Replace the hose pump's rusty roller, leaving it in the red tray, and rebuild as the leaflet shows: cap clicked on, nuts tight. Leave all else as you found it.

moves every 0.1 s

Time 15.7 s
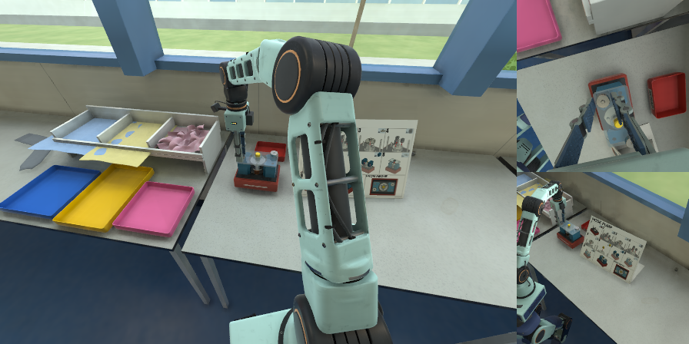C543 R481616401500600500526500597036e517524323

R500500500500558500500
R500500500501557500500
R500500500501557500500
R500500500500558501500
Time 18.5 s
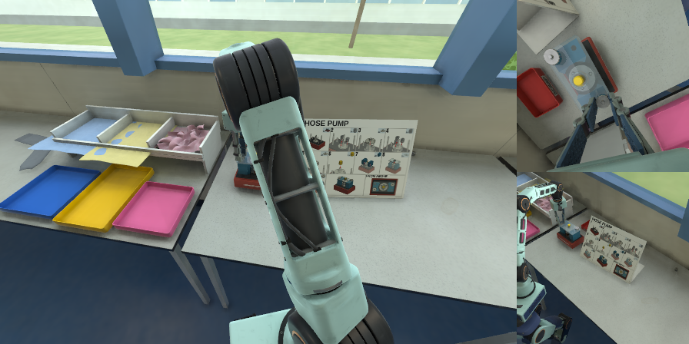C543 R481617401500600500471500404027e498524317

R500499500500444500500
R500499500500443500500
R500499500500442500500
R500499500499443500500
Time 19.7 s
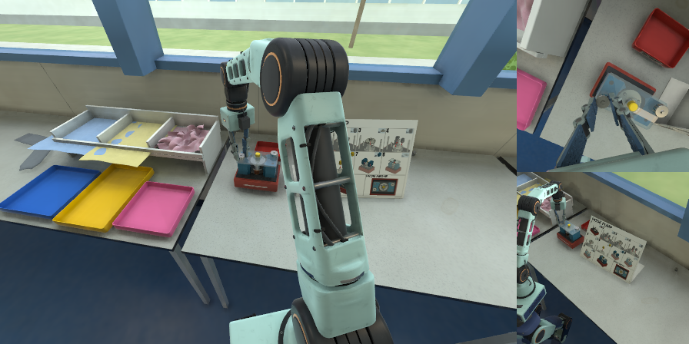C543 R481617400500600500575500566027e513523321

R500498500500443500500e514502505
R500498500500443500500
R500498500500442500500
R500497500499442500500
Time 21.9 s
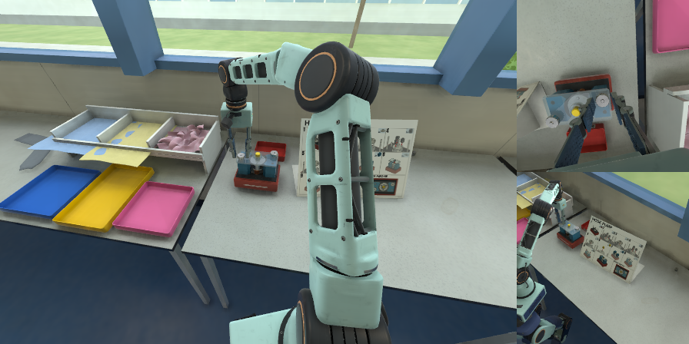C543 R481615401500600500400500503037e527527328

R500501499500510500500
R500500500500520500500
R500500500500536500500
R500500500500549500500
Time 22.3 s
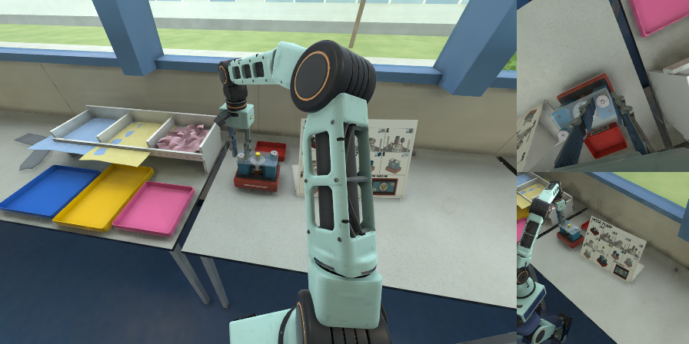C543 R481616401500600500409500542037e525527327

R500500500501555500500
R500500500501557500500
R500500499501558500500
R500500500500557500500
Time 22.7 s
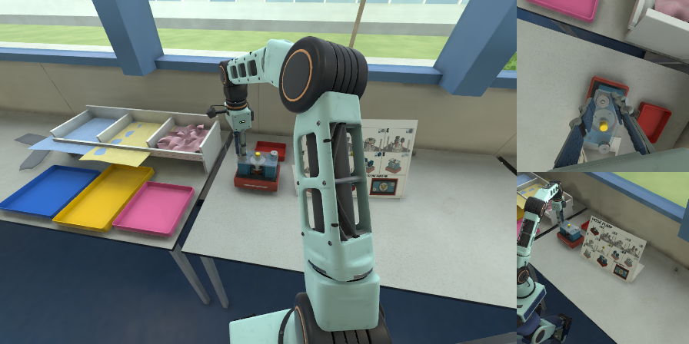C543 R481616401500600500472500596037e520525324

R500500500500558500500
R500501500501557500500
R500500500501557500500
R500500500501557501500
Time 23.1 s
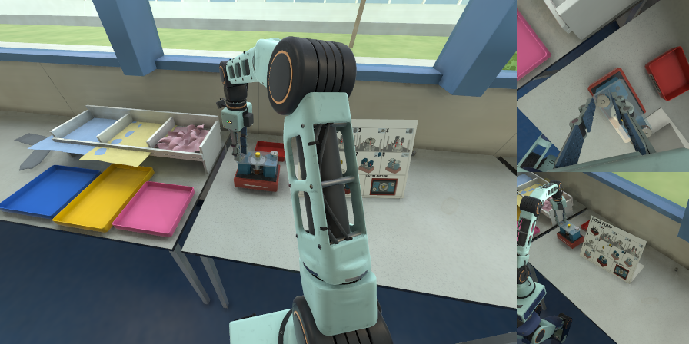C543 R481616401500600500554500584037e515524322

R500500500500558501500
R500500499500558500500
R500501500500557500500
R500501500500557500500
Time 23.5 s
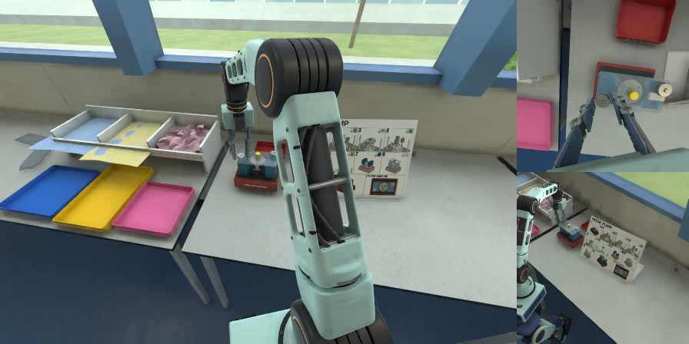C543 R481616401500600500599500513037e511523321

R501500500500558500500
R500500500500557500500
R500500500500556500500
R500501500501557500500
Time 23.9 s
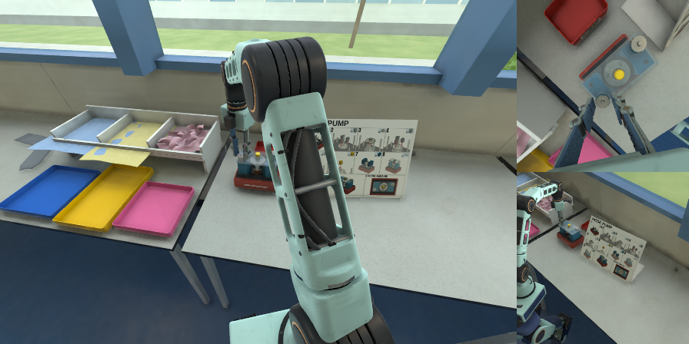C543 R481616401500600500575500434037e506523319

R500501500501558500500
R500500500500558500500
R500500500500558500500
R499500500500557500500
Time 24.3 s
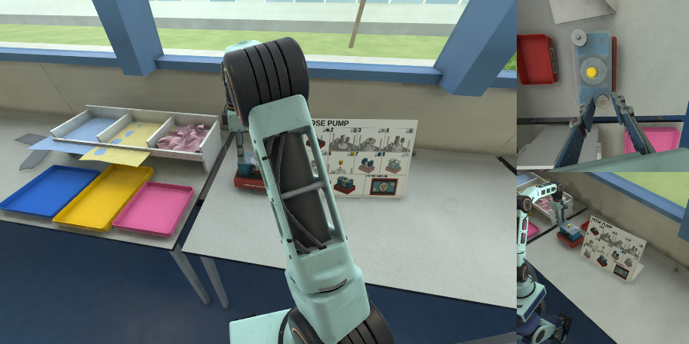C543 R481617401500600500497500400037e501524318

R499500499501557500500
R500501500501553500500
R500501500500541500500
R501500500500529500478
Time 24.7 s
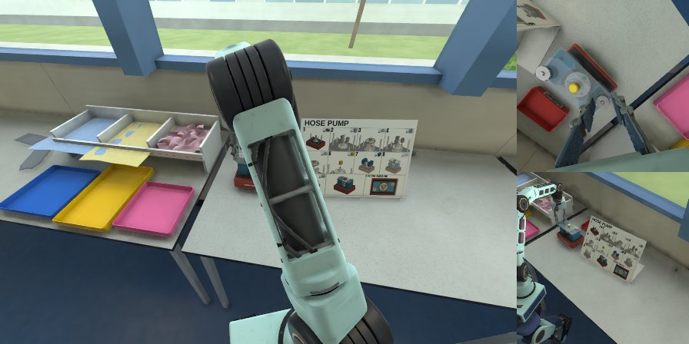C543 R481617400500600500434500425037e496525316

R500500500500515500500
hold
hold
hold
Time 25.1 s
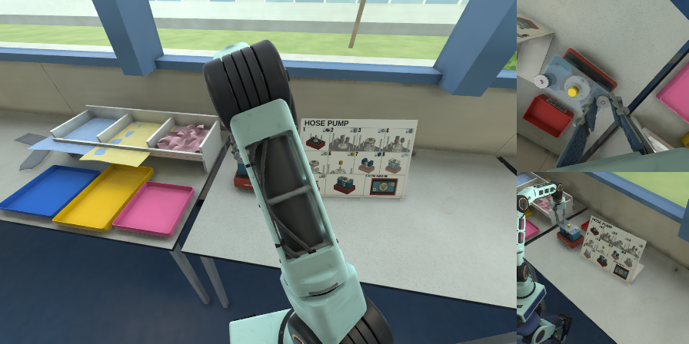C543 R482617401500600500427500431027e495525316

hold
R500500500500498500500
R500500500500490500500
R500500500500479500500
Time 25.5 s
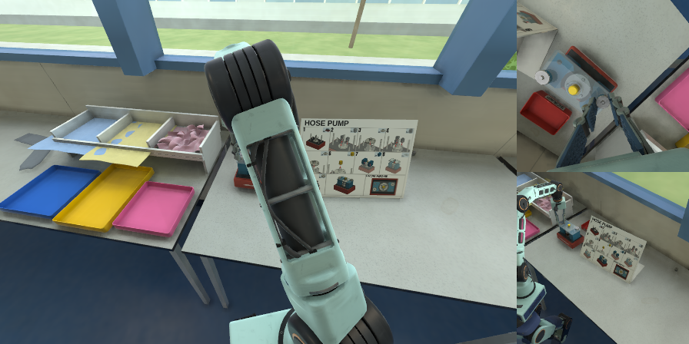C543 R482617401500600500435500424027e496525316

R500500500500464500500
R500500500500451500500
R500500500500445500500
R499499500500443500500
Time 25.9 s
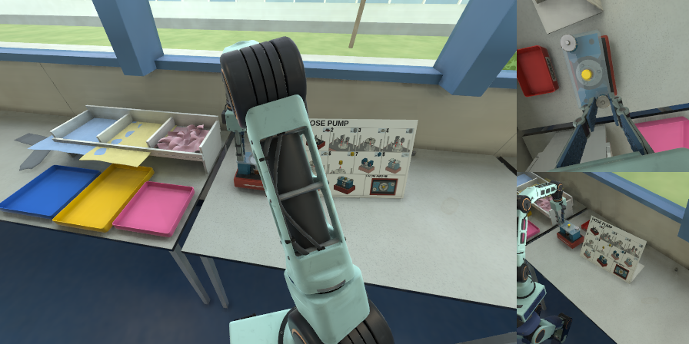C543 R482617401500600500501500400027e500524317

R499499500500443500500
R500499500499442500500
R500499500499442500500
R500499500500443500500
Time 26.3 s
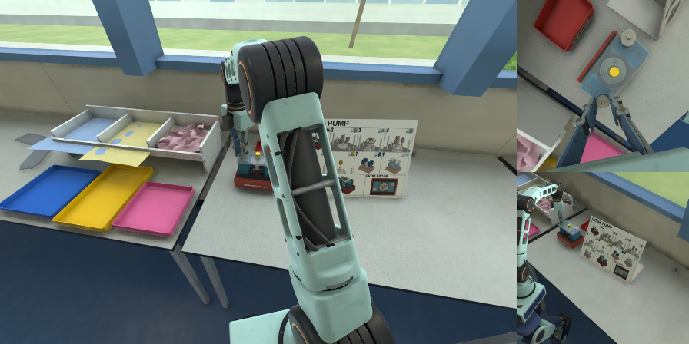C543 R481617400500600500577499436026e505523319

R500499500500443500500
R500499500500442500500
R500498500500442500500e515500505
R500498500499443500500
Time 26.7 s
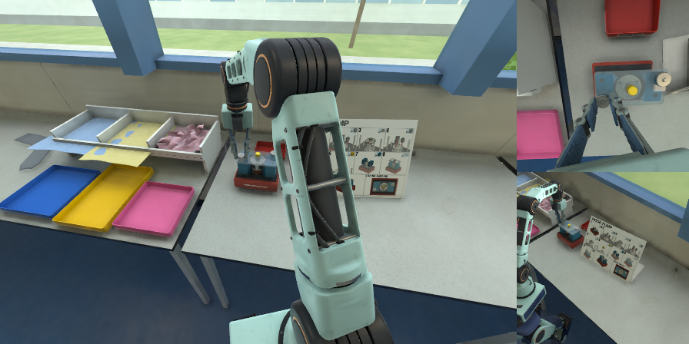C543 R481616400500600500599500517026e510523320

R500498500499442500500
R500498500500442500500
R500498500500443500500
R500498500500442499500
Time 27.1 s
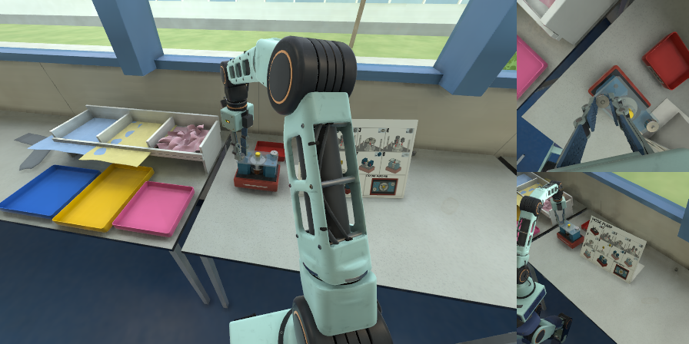C543 R481616400500600500551500586026e515523322

R500498500500442499500
R500498500499442499500
R500497500499442500500
R500497500500443500500
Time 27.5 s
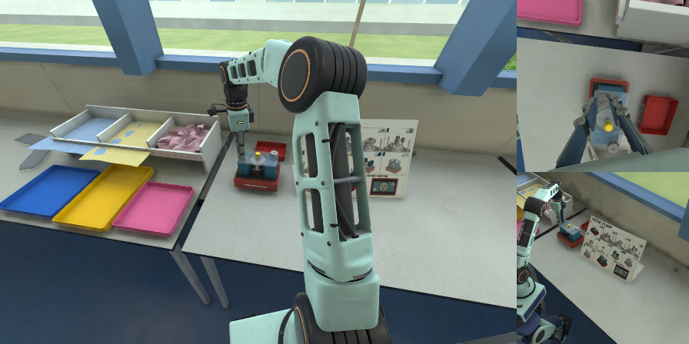C543 R481616400500600500468500595026e520524324

R500497500499442500500
R500497500499442500500
R500497500499443500500
R500497500499446500500
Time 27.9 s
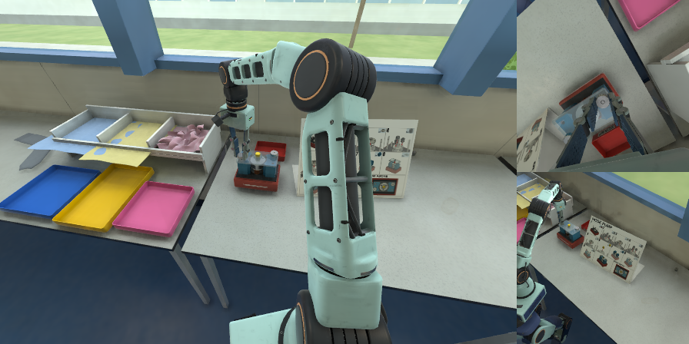C543 R481616400500600500407500538026e525526326

R500497500499458500500
R500497500500472500500
R500497500500486500500
hold
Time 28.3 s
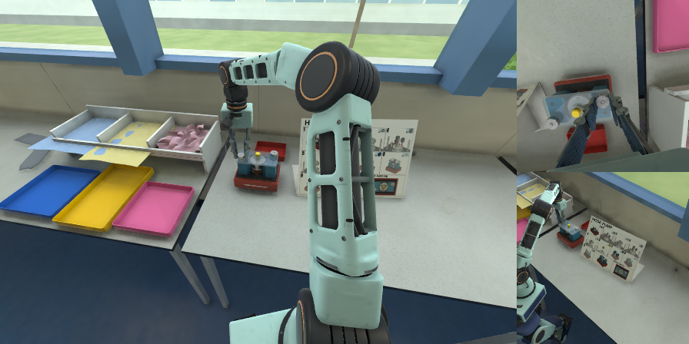C543 R481616400500600500400500503026e527527327

hold
R500497500500500500514
R500497500500500500511
hold
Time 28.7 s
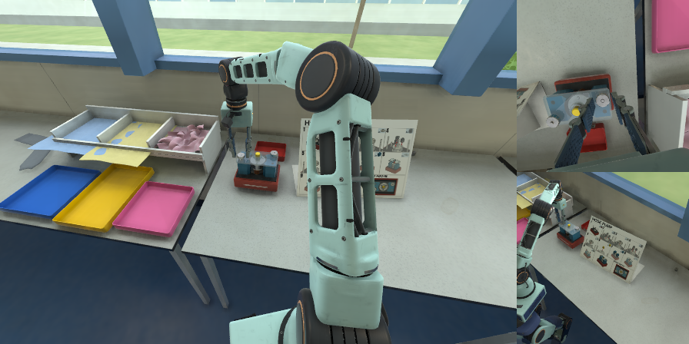C543 R481615401500600500400500503037e527527328

hold
R501502499500501500500
R500501499500509500500
R500500500500521500500
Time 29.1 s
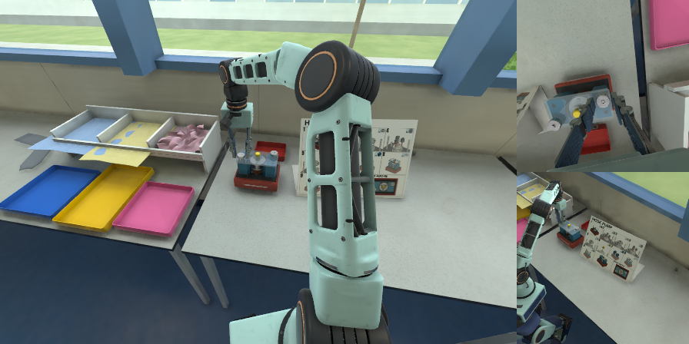C543 R481615401500600500401500512037e527527327

R500500500500536500500
R500500500500549500500
R500500500500556500500
R500500500501556500500
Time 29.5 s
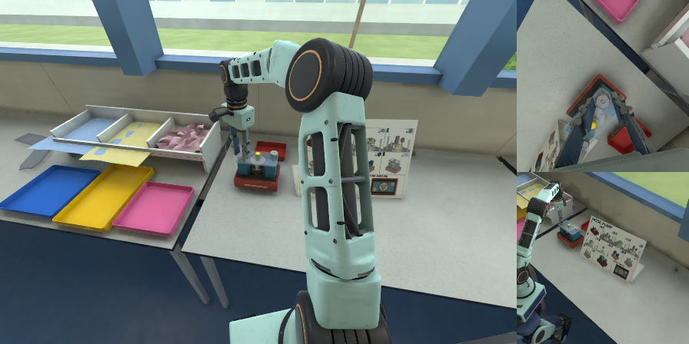C543 R481615401500600500435500576037e523526326

R500500500501557500500
R500500499500558500500
R500500500500558500500
R500500500500557500500
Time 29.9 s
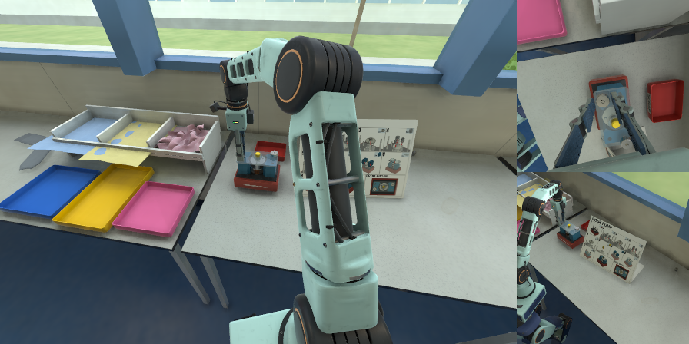C543 R481616401500600500515500599037e518524323

R499500500501556500500
R499500500501558500500
R500500500500559500500
R501501500500557500500
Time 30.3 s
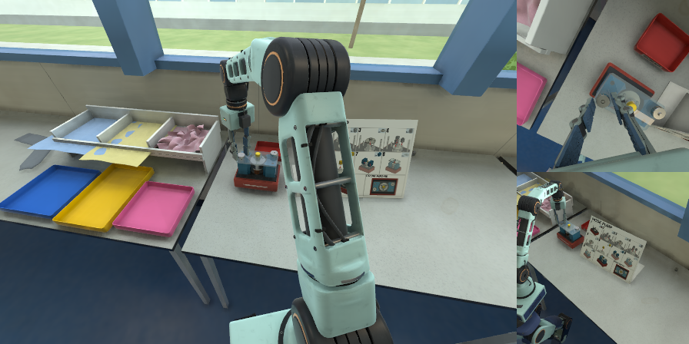C543 R481616401500600500585500552037e513523321

R500501500500557500500
R499500500500556500500
R500500500501558500500
R500501500501558500500
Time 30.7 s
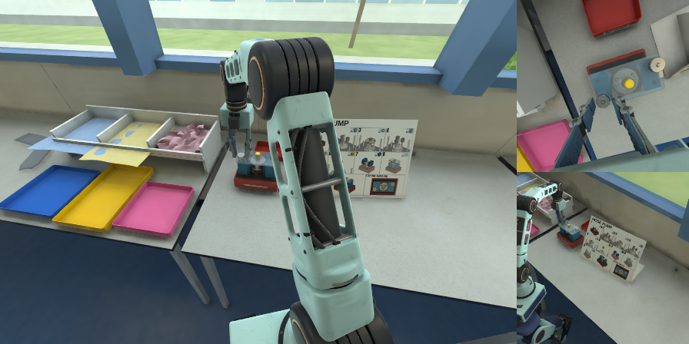C543 R481616401500600500595500470037e508523320

R500500499500558501500
R500500500500557501500
R501501500500556500500
R500501500500558500500
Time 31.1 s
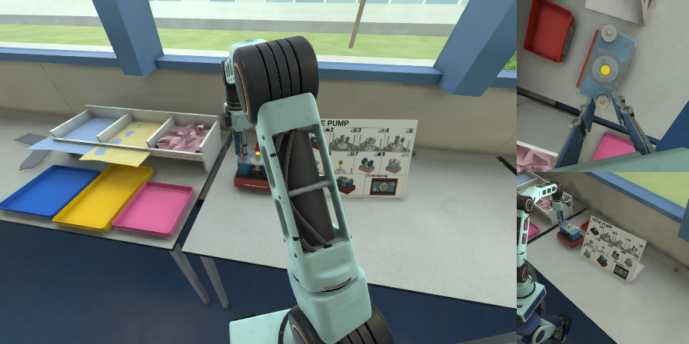C543 R481616401500600500539500408037e504523318

R500500500500557500500
R500500500500557500500
R500500500500556500500
R500500500500554500500
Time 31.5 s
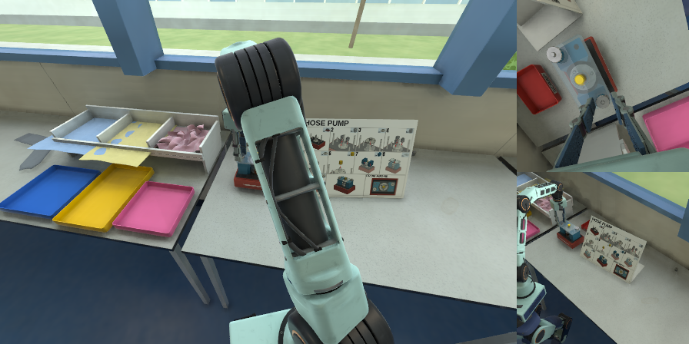C543 R482616401500600500457499410037e499524317

R500500500500542500500
R499501500500528500478
R500501500500514499500
hold
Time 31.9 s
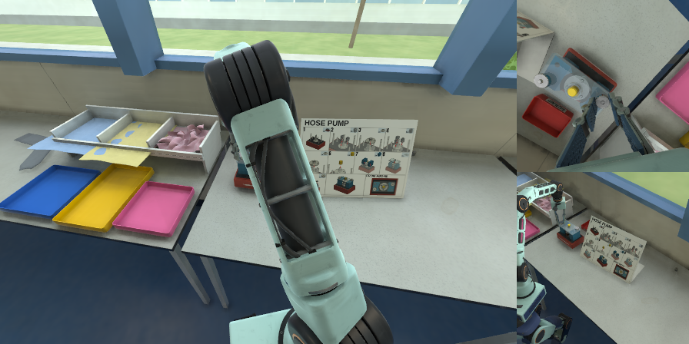C543 R482617401500600500427500431026e496525316

hold
hold
hold
R500499500500498500500
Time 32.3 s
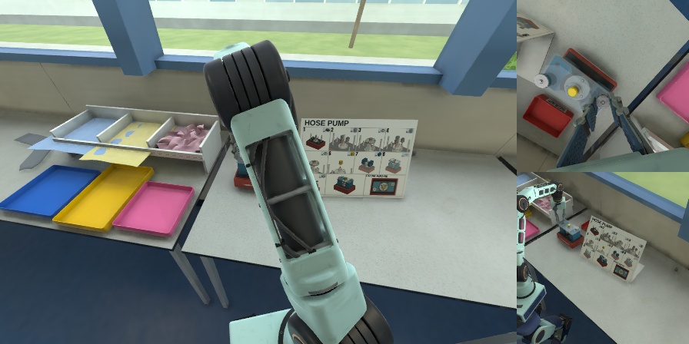C543 R482617401500600500428500431026e495525316

R500499500500490500500
R500499500500479500500
R500499500500463500500
R500499500500449500500
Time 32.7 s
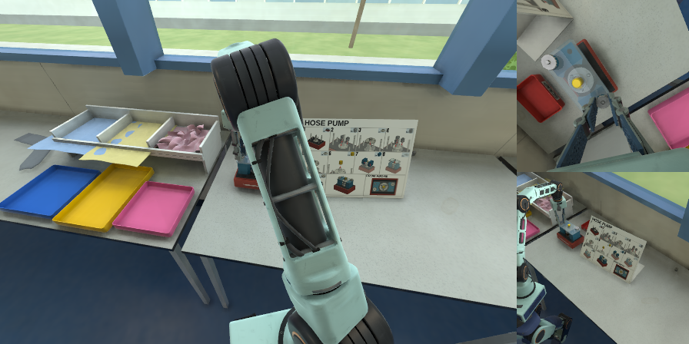C543 R481617401500600500461500408026e497524317

R500499500500443500500
R500499500500441500500
R500498500500441500500
R500498500500442500500
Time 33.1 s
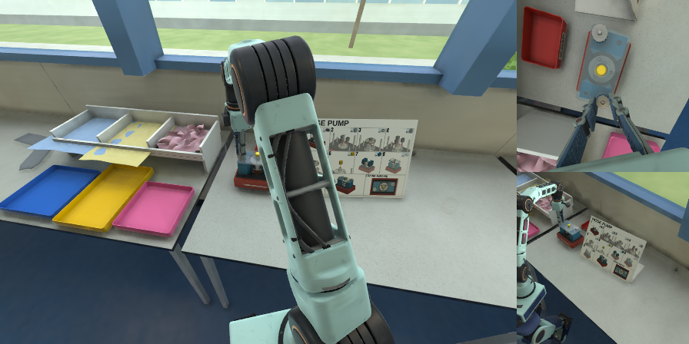C543 R481616401500600500546500411026e503523318

R500498500500442500500
R500498500500441500500
R500498500500441500500
R500498500500442499500
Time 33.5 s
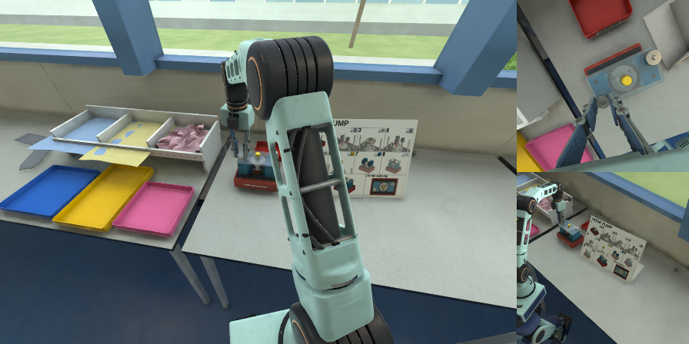C543 R481616401500600500598500479026e508523319

R500497500500441499500e514500506
R500497500499442499500
R500497500499440499500
R500497500500440499500
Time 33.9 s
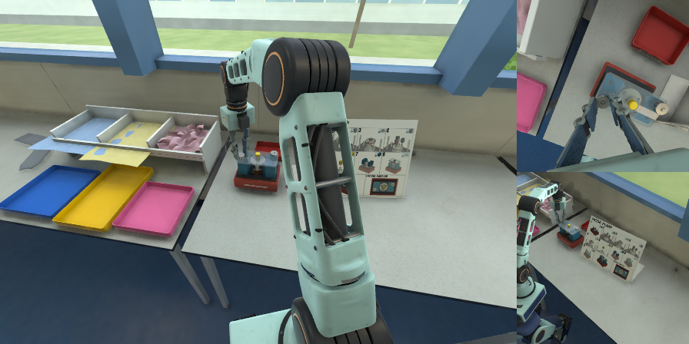C543 R481616400500600500578500562026e513523321

R500497500500442500500
R500497500500442500500
R500496500500441500500
R500498500499445499500
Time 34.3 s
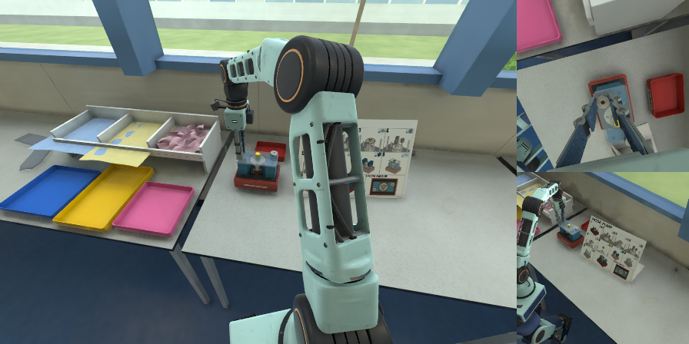C543 R481615401500600500503500600026e518524323

R500501500499456499500
R500501500500471500500
R501500500500485501500
hold
